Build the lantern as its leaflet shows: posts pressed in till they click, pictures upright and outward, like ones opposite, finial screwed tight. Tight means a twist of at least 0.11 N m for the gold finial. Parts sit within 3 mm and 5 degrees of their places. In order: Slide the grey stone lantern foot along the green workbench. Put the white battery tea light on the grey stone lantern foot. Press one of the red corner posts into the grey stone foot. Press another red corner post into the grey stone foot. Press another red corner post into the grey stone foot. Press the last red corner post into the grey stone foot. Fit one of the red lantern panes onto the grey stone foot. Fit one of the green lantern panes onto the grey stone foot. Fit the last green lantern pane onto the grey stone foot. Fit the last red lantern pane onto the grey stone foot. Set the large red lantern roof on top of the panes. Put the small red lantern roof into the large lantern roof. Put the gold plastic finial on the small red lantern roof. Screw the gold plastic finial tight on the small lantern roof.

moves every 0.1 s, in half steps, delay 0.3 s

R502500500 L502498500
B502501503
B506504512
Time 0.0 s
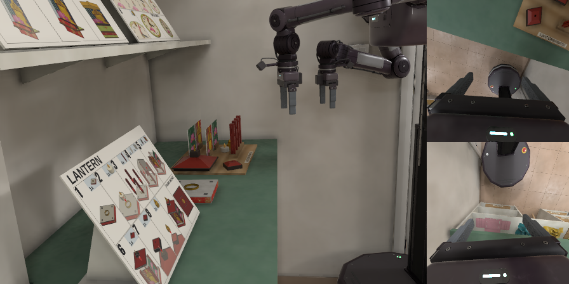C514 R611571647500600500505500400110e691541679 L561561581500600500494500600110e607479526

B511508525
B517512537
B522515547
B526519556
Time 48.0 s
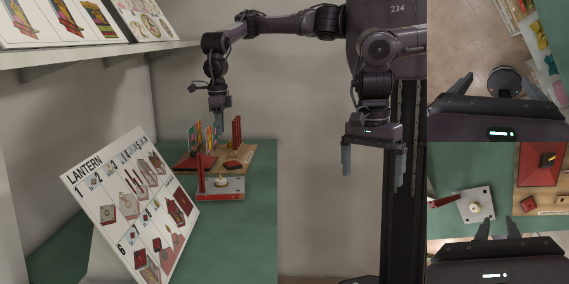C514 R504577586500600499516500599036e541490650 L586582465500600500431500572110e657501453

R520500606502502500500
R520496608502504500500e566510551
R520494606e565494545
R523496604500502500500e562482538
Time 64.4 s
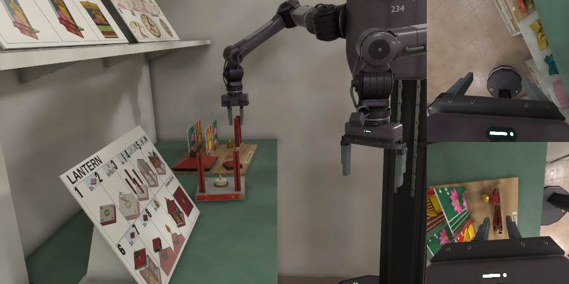C514 R521593672500600499598500479036e582480678 L586582465500600500431500572110e657501453

R504518501
R502512500
hold
hold
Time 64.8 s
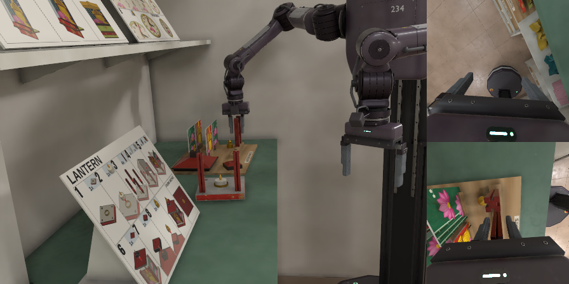C514 R521600672500600499598500478036e579482677 L587582465500600500431500572110e657501453

R504498501500500500464
R504498501
hold
hold
hold
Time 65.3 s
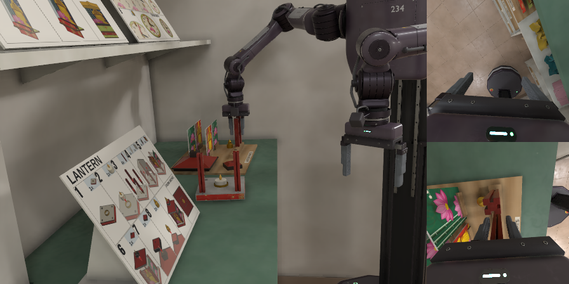C514 R521600672500600499598500478030e579483677 L587582465500600500431500572110e657501453

hold
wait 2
R502482500
R502468498e512498504
R499466490
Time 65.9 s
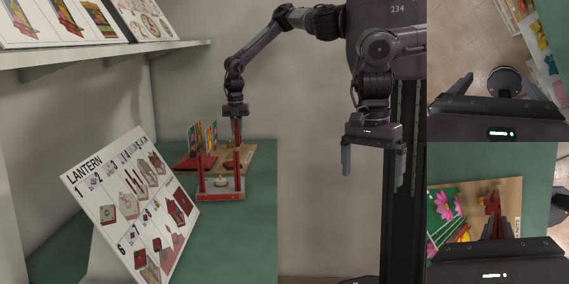C514 R521600672500600500598500479018e579483677 L586582465500600500431500572110e657501453

R494472481
R489478460500498500500
R482482435
R477484414500498500500
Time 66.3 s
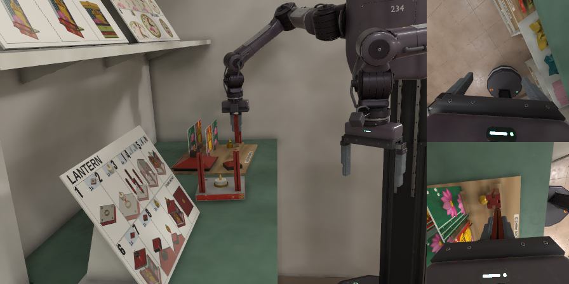C514 R520594670500600500598500478018e581482678 L587582465500600500431500572110e657501453

R473486402500496500500
R471486397500496500500
R471486397500496500500e443524476
R471488395500494500500e439530472
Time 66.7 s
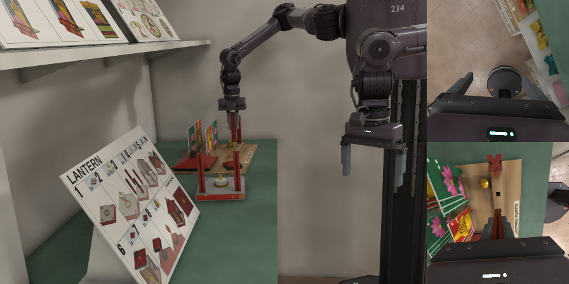C514 R515591653500600500598500481018e575483676 L586582465500600500431500572110e657501453

R472492393500492500500
R472500393500490502500
R472504393500492502500
R471504395500494500500
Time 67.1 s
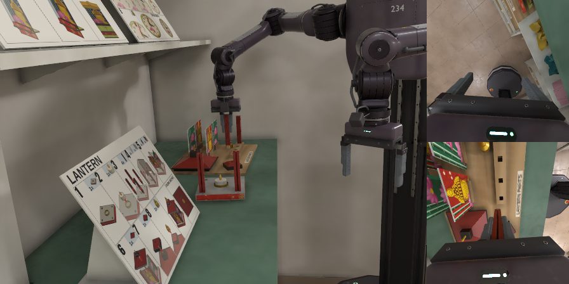C514 R508589630500600500599500485018e562489670 L587582465500600500431500572110e657500453

R471502395
R471502397500496500500
R469500397
R469500397500498502500
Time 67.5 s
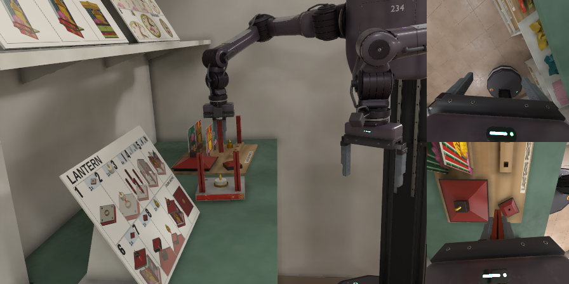C514 R501590609500600500599500490018e547494657 L586582465500600500431500572110e657501453

R471498401500498502500
R477498416
R481500431498498502500e471506432
R486502450
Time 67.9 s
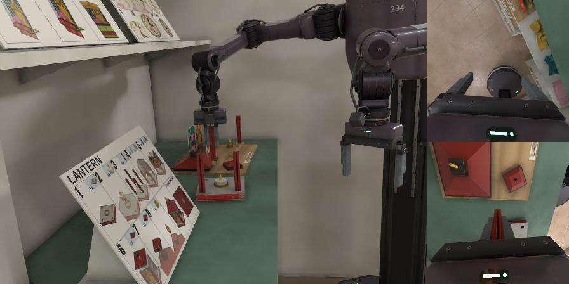C514 R494591587500600500600500492018e535499640 L586582465500600500431500572110e657500453

R490502466
R495506477
R498508486500498500500
R501508494
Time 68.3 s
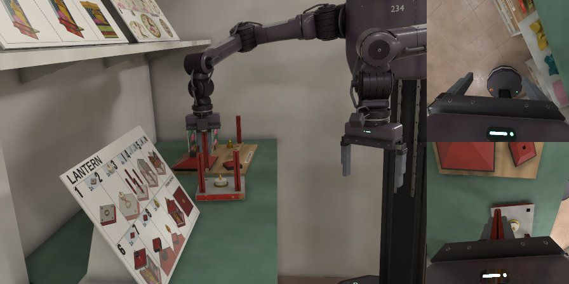C514 R489591573500600499600500493018e531500630 L587582465500600500431500572110e657500453

R502508498
R504506501
R504504501
hold
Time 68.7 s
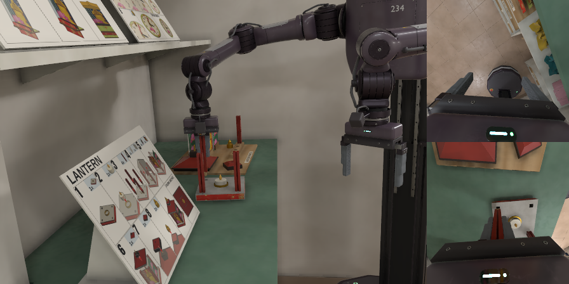C514 R488593570500600499600500494018e530501627 L586582465500600500431500572110e657500453

hold
hold
R504500501
R504502503
